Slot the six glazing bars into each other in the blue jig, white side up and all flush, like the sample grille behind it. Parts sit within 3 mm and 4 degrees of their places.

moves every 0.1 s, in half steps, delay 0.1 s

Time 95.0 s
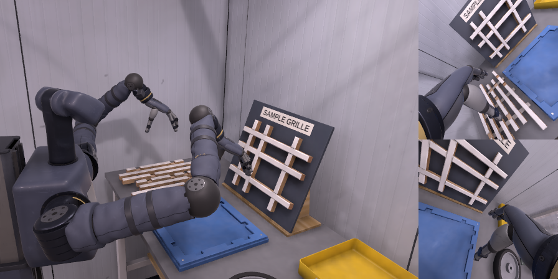C519 R520616506500600500597500526096t515488623i521606624m504606625r487607622l472604602e498595423 L454607587500600500403500474096t515512623i521394624m504394625r487393622l472396602e370605606

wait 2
Li501500500r500511501l500502501
Li502500500m501500500r500542494l502524507
Li502500500m502500500r502563467l506554496
Lr503551448l507561468
Ll505539455
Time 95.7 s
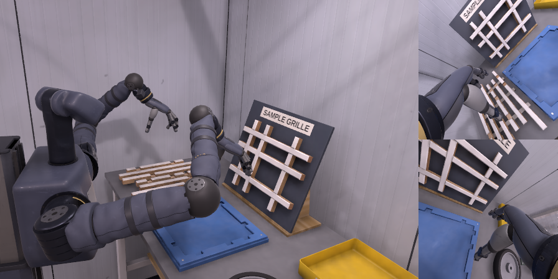C519 R520616506500600500597500526096t515488623i521606624m504606625r487607622l472604602e498595423 L454607587500600500403500474096t515512623i523395624m505394625r488437614l474423609e370605606

Ll501511465
Ll500499484
Lt500499500i501502501m500501500r500499495l500499494
L500498500t500491501i501512501m500509500l501500497
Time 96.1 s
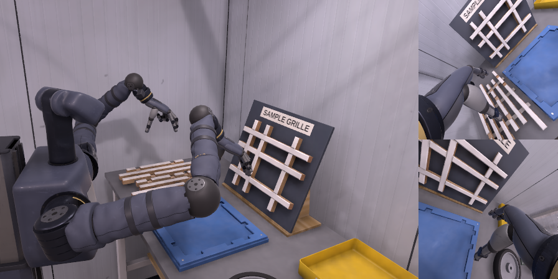C519 R520616506500600500597500526096t515488623i521606624m504606625r487607622l472604602e498595423 L454607587500600500403500474096t515512623i523394624m506394625r490460571l478461563e370605606

L500496500t500489501i500514501m500512500
Lt500485501i500512500m500512500r500500499
Lt500487500i500510499m500512500
Lt500487500i500511500m500512500
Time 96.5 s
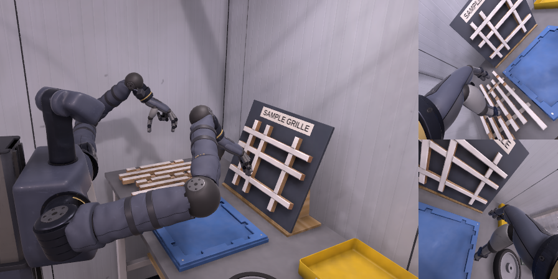C519 R520616506500600500597500526096t515488623i521606624m504606625r487607622l472604602e498595423 L454606587500600500403500474079t515501624i524409626m506405625r490460566l479461560e370605606

Lt500486500i500512500m500512500
Lt500487500i500513500m500512500
Lt500490500i500512500m500512500
Lt500492500i500505500m500511500
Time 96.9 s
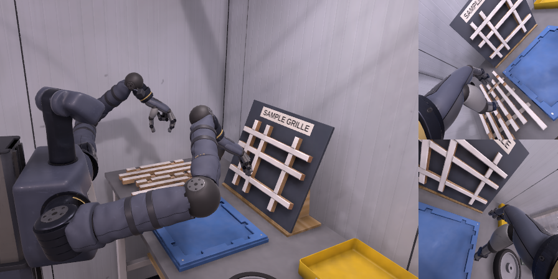C519 R520616506500600500597500526096t515488623i521606624m504606625r487607622l472604602e498595423 L454606587500600500403500474047t515484624i524423625m506420625r490460566l479461560e370605606

Lt500498500i500504500m500505500
Lt500497500m500503500
R499496498 L499496498t500498499i500503499m500502499l500500499
R499488498e500488500 L499488498t500499500i500501500m501501500e500488500
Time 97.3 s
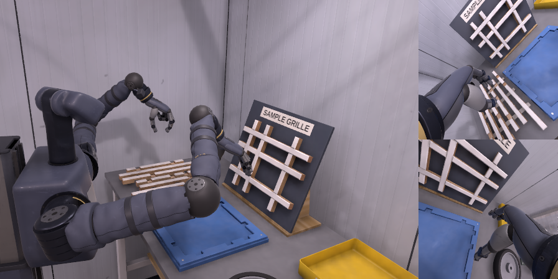C519 R520616506500600500597500526096t515488623i521606624m504606625r487607622l472604602e498595423 L454606587500600500403500474033t515478624i524430625m506430625r490460566l479461560e370605606

R500478500e500478500 L500478500t500497500i500502500m500502500e500478500
R500468500e500468500 L500468500t501492499i499504500m500504499r500500497l500499498e501470502
R500462500e500462500 L500460500t500499500i500499500m500499500r499500500l500500501e500462500
R500452500e498456501 L500452500t500502500m500498500r500500501l500500501e499452498
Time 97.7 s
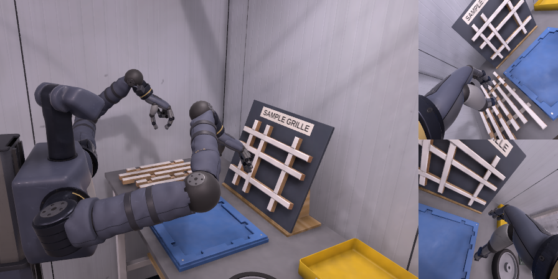C519 R520612506500600500597500526096t515488623i521606624m504606625r487607622l472604602e498591423 L454602587500600500403500474026t515474624i524433625m506433625r490460566l479461559e370600606

R499450498e498456501 L499452498e496450497
R499452498e498456501 L499454498e499452498
R500462500e500460500 L500460500e500460500
R500464500e500462500 L500462500e500462500
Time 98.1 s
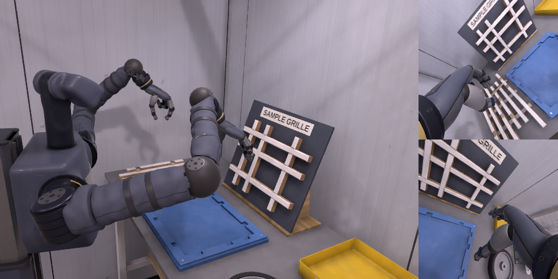C519 R520601506500600500597500526096t515488623i521606624m504606625r487607622l472604602e498581424 L454592587500600500403500474030t515475624i524431625m506431625r490460566l479461560e369590605

R500464500e500464500 L500462500e500464500
R500462500e500464500 L500462500e500464500
R500462500e500464500 L500464500e500464500
R500462500e500462500 L499464498e500462500
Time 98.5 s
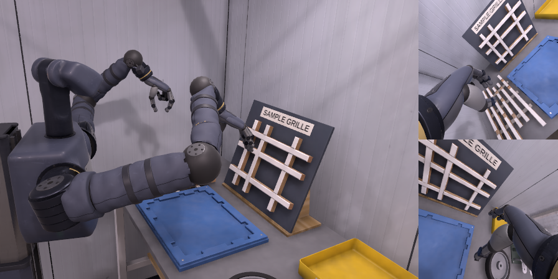C519 R520593506500600500597500526096t515488623i521606624m504606625r487607622l472604602e498573424 L454584587500600500403500474030t515475624i524431625m506431625r490460566l479461560e370582605

R500462500e502462499 L499462498e500462500
R499460498e502458499 L500458500e501460502
R499456498e501456497 L500456500e500458500
R500454500e500456500 L500454500e500456500
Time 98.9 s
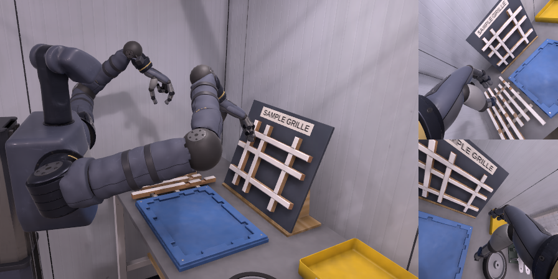C519 R520585506500600500597500526096t515488623i521606624m504606625r487607622l472604602e498565424 L454575587500600500403500474030t515475624i524431625m506431625r490460566l479461560e369574605

R500454500e500456500 L500454500e500454500
R500456500e500456500 L500456500e500456500
R500458500e499456498 L499458498e500458500
R500458500e500458500 L499458498e500458500
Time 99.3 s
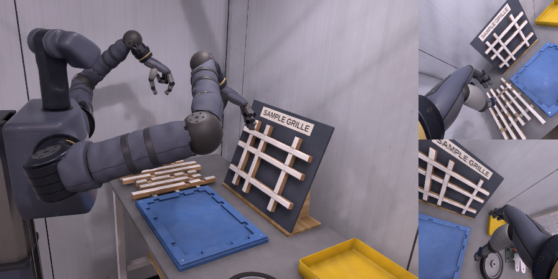C519 R520575506500600500597500526096t515488623i521606624m504606625r487607622l472604602e498555424 L454565587500600500403500474030t515475624i524431625m506431625r490460566l479461560e369564605

R499456498e500458500 L500456500e500456500
R499460498e502460499 L500458500e500460500
R500458500e499458498 L500458500e500458500
R500460500e500460500 L500460500e500460500
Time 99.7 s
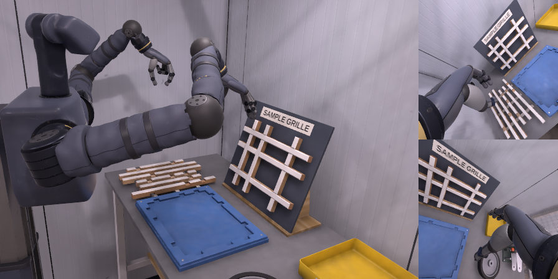C519 R520566506500600500597500526096t515488623i521606624m504606625r487607622l472604602e498546424 L454556587500600500403500474030t515475624i524431625m506431625r490460566l479461560e369555605

R500460500e500460500 L500460500e500460500
R500462500e502460499 L499462498e501462502
R500466500e501462497 L499466498e502468504
R499476498e503470496 L500476500e504478503
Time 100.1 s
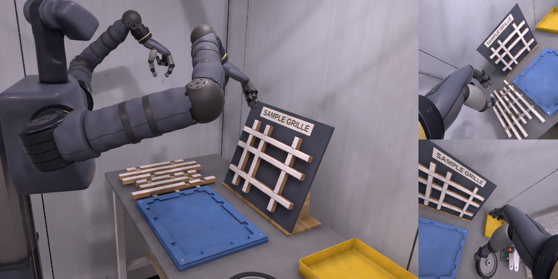C519 R520558506500600500597500526096t515488623i521606624m504606625r487607622l472604602e498537424 L454548587500600500403500474030t515475624i524431625m506431625r490460566l479461560e369546605

R501486497 L500486500e501488502
R502494499
hold
hold
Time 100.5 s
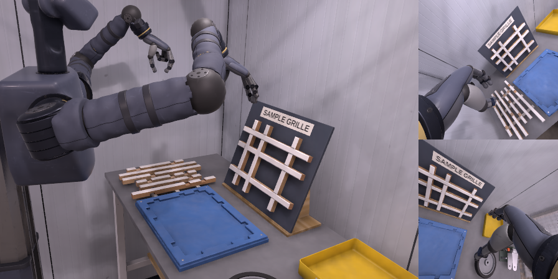C519 R520554506500600500597500526096t515488623i521606624m504606625r487607622l472604602e498533423 L453545587500600500403500474030t515475624i524431625m506431625r490460566l479461560e370543606

hold
hold
L500500500
L503504505501504502500
L505512511500508504500
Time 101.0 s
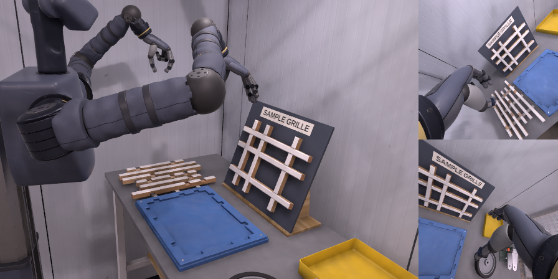C519 R520554506500600500597500526096t515488623i521606624m504606625r487607622l472604602e498533423 L454545587500600500403500475030t515475624i524431625m506431625r490460566l479461560e370543606

L507522519498514505500
L510532529498518505500
L513542534497524508500
L514552540498528510500
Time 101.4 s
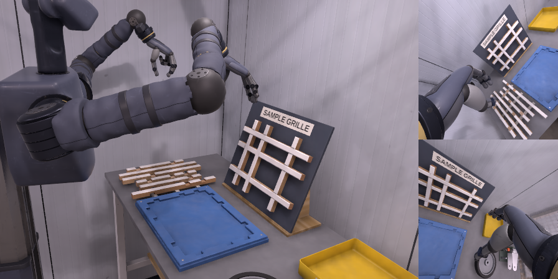C519 R520554506500600500597500526096t515488623i521606624m504606625r487607622l472604602e498533423 L455550592496600499401496486030t515475624i524431625m506431625r490460566l479461560e371547607

L515562544497532508500
L517576547497536508500
L515588548498540505500
L515600548497542504500e514558502
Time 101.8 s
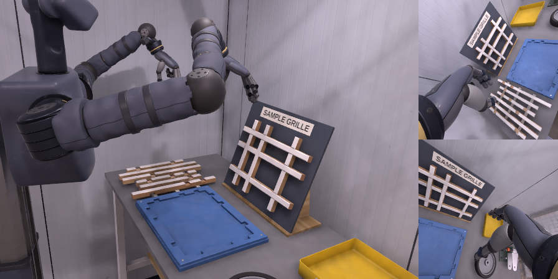C519 R520554506500600500597500526096t515488623i521606624m504606625r487607622l472604602e498533423 L458565602489599499401489511030t515475624i524431625m506431625r490460566l479461560e373554608

L514610545496544502500e511558499
L512618541498544501500e514558497
L507628537497544499500e511558495
L504630530498544496500e510554493
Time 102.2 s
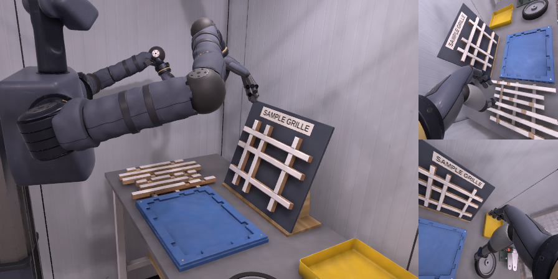C519 R520554506500600500597500526096t515488623i521606624m504606625r487607622l472604602e498533423 L461589611487599500410488542030t515475624i524431625m506431625r490460566l479461560e375566607

L498632523497542495500e506552490
L495632516496540493500e508550489
L490628507498538492500e507550487
L487618502498536492500e506546486
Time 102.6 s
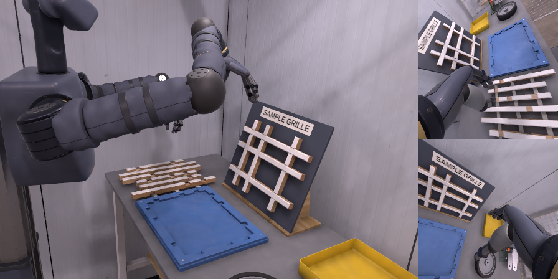C519 R520554506500600500597500526096t515488623i521606624m504606625r487607622l472604602e498533423 L460618616491600500427493567030t515475624i524431625m506431625r490460566l479461560e377578606

L485608496498532492500e504540487
L486596494498528492500e503534487
L487584491499524494500e504530489
L488566490500518496500e502524490
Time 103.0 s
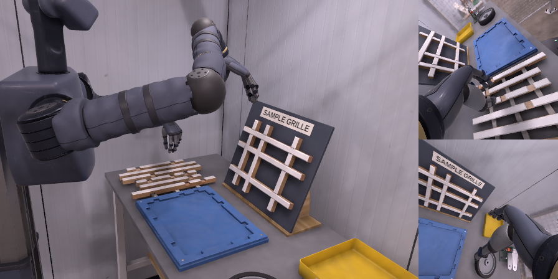C519 R520554506500600500597500526096t515488623i521606624m504606625r487607622l472604602e498533423 L458641615497600500443498582030t515475624i524431625m506431625r490460566l479461560e378587603

L489548492500514496500e501518493
L493532495500510496500e500510496
L496516496
hold
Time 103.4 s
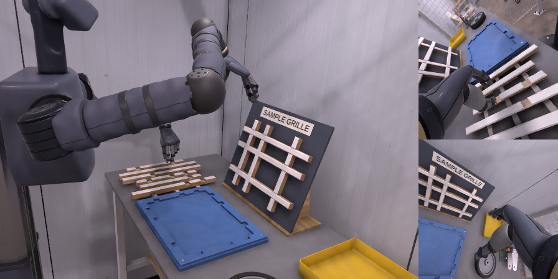C519 R520554506500600500597500526096t515488623i521606624m504606625r487607622l472604602e498533423 L456650613500600500451500587030t515475624i524431625m506431625r490460566l479461560e379591601

hold
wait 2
L500502500
L500510500
L500526500
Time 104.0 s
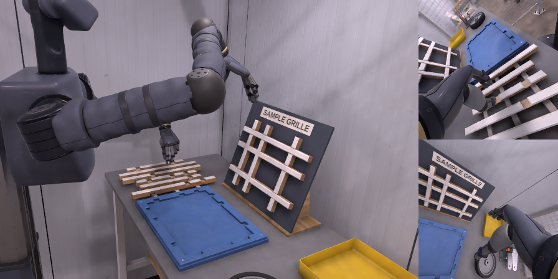C519 R520554506500600500597500526096t515488623i521606624m504606625r487607622l472604602e498533423 L456650613500600500451500587030t515475624i524431625m506431625r490460566l479461560e379591601

L500540500
L500548500
L500550500
L500540500
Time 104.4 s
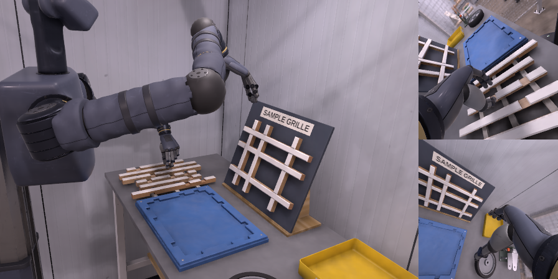C519 R520554506500600500597500526096t515488623i521606624m504606625r487607622l472604602e498533423 L456658613500600500451500587030t515475624i524431625m506431625r490460566l479461560e381595599

L501528497
L500514500
L500508500
L500504500
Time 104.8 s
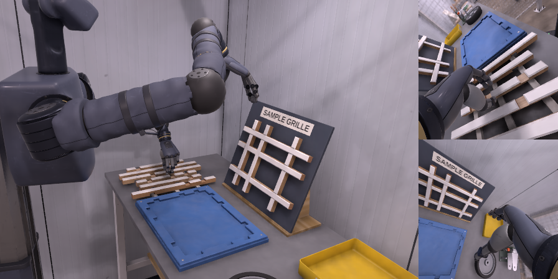C519 R520554506500600500597500526096t515488623i521606624m504606625r487607622l472604602e498533423 L456665613500600500451500587030t515475624i524431625m506431625r490460566l479461560e382598598

hold
hold
hold
L499508498
L498516496501502502500
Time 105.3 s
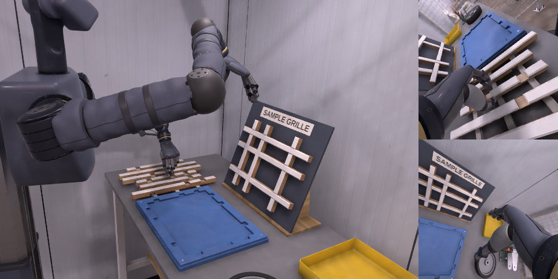C519 R520554506500600500597500526096t515488623i521606624m504606625r487607622l472604602e498533423 L456665613500600500451500587030t515475624i524431625m506431625r490460566l479461560e383599597

L498524496
L499528498t500496500i500504500m500504500
L499526498
L500518500t500496500i500504500m500504500
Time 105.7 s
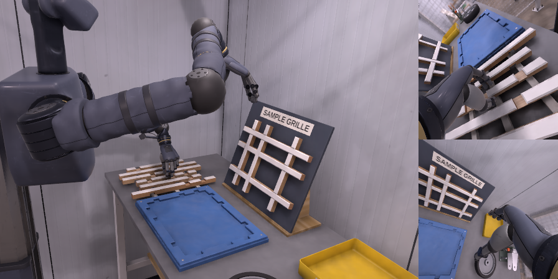C519 R520554506500600500597500526096t515488623i521606624m504606625r487607622l472604602e498533423 L455670613499600500452500588028t515475624i524431625m506431625r490460566l479461560e384601596

L500510500t500496500i500505500m500504500
L500506500m500504500
Lt500501500i500501500m500501500
Lt501488496i499505498m500505498r500500498l500500499
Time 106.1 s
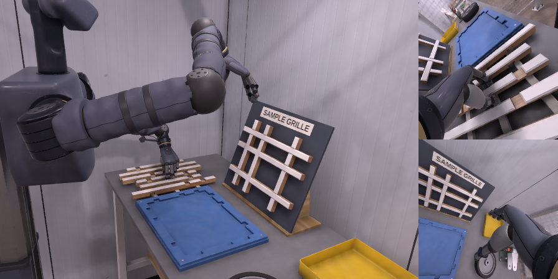C519 R520554506500600500597500526096t515488623i521606624m504606625r487607622l472604602e498533423 L456673613500600500452500588020t515471624i524436626m506436625r490460566l479461560e385602596

Lt502475491i498511496m500510495r500500497l501500497
Lt503469488i498514495m499513494
Lt503472488m499513494r500500497l501499497
L501496497t503472489i498515495m499514494r500500497l501500497
